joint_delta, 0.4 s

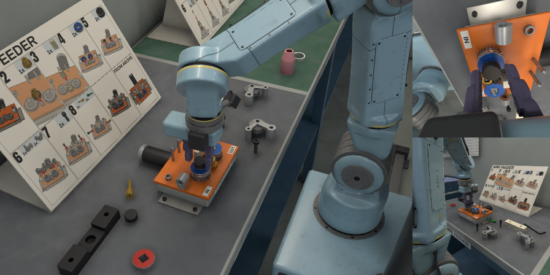R joints 2 1 39 119 -20 71 -74, 336 208 92, 0 0 -100, 100 4 0, 31. Torso joints 356. Camera 63 773 698, 33 -68 -66, -91 -41 -3

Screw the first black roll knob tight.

R512496491503501502047500
